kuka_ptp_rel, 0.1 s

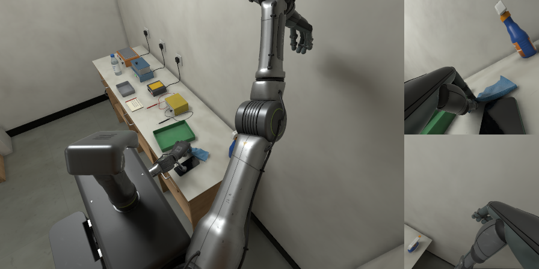R joints 120 -1 35 11 -113 33, 699 121 1627, 0 0 -100, 100 0 0, 114, tips 18 -13 147, 25 124 148, 5 125 149, -15 125 145, -33 123 122. L joints -18 16 116 -29 -41 49, 484 467 882, 46 25 -85, -75 -40 -53, 0, tips 16 -47 149, 19 -63 150, 8 -54 74, -12 -51 67, -26 -50 60. Torso joints 878. Camera 76 -340 2038, 35 57 -74, 83 -56 -3

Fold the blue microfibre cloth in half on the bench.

R: PTP_REL {A1 0.02, A2 0.00, A3 -0.08, A4 0.01, A5 0.06, A6 -0.01}
L: PTP_REL {A1 1.05, A2 1.27, A3 0.93, A4 4.15, A5 -4.39, A6 -2.21}
L: GRIP(0.2)
L: SET_thumb({thumb_x -2.0, thumb_y 21.5, thumb_z 7.5})
L: SET_index({index_x -4.0, index_y -21.1, index_z 8.5})
L: SET_middle({middle_x 0.0, middle_y -0.5, middle_z 4.1})
L: SET_ring({ring_x 0.0, ring_y 1.5, ring_z 4.6})
L: SET_little({little_x 0.5, little_y 1.0, little_z 2.1})
